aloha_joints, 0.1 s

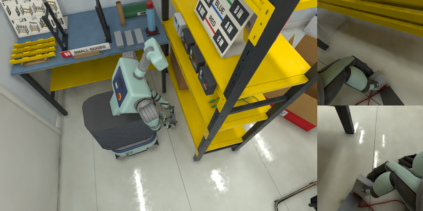R joints 37 0 -54 43 141 65 11, 383 -67 169, 61 26 -75, -37 -74 -56, 10, tips 13 27 104, 18 48 104, 4 50 105. L joints 39 0 -30 40 156 34 -69, 449 35 170, 4 -62 -78, -52 -68 51, 10, tips 12 -26 105, 17 -48 105, 3 -49 105. Torso joints 7. Base. Camera 107 -757 1829, 12 49 -86, 95 -32 -5
[0.685, 0.007, -0.520, 0.702, 2.718, 0.588, -1.203, 0.13, 0.012, -0.026, 0.105, 0.017, -0.048, 0.105, 0.003, -0.049, 0.105, 0.647, 0.007, -0.937, 0.745, 2.460, 1.132, 0.196, 0.12, 0.013, 0.027, 0.104, 0.018, 0.048, 0.104, 0.004, 0.050, 0.105, 0.007, 0.000, 0.000, 0.000]

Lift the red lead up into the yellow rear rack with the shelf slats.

[0.682, 0.023, -0.532, 0.717, 2.819, 0.571, -1.264, 0.00, 0.015, -0.047, 0.097, 0.017, -0.038, 0.102, 0.004, -0.042, 0.101, 0.638, 0.015, -0.936, 0.758, 2.453, 1.092, 0.220, 0.00, 0.016, 0.046, 0.097, 0.017, 0.037, 0.100, 0.004, 0.044, 0.102, 0.007, 0.000, 0.000, 0.000]
